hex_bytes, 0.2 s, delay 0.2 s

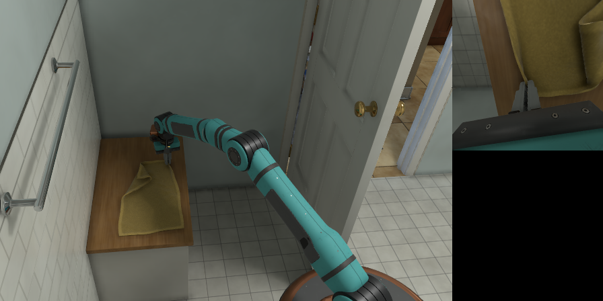R -206 1326 1525, 1 100 0, -94 1 -35, 4. Camera 1784, 3 63 77, 100 -5 0

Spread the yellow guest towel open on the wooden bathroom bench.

8067FB7FC8008008009A8
